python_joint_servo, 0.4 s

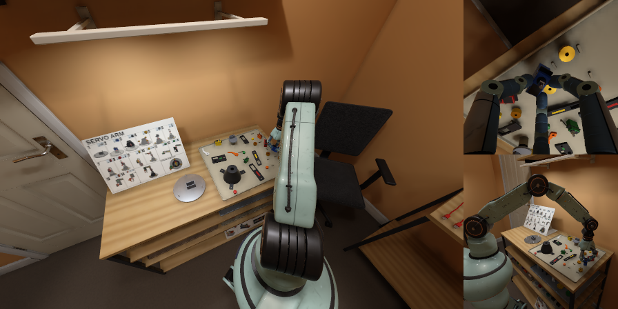R joints 61 53 78 7 46 -161, 275 -536 868, 1 -1 -100, -8 100 -1, 24, tips 0 -21 147, 16 11 145, -16 11 146. Torso joints 302. Base. Head -48 48. Camera 23 151 1553, 45 -50 -74, -74 -67 0
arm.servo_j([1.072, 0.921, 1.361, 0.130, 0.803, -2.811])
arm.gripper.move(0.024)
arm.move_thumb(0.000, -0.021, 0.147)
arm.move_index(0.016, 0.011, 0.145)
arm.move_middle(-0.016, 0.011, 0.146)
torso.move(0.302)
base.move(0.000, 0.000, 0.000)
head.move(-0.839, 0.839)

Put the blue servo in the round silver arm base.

arm.servo_j([0.990, 0.830, 1.431, 0.116, 0.822, -2.523])
arm.gripper.move(0.009)
arm.move_thumb(0.000, -0.013, 0.144)
arm.move_index(0.011, 0.006, 0.143)
arm.move_middle(-0.011, 0.006, 0.143)
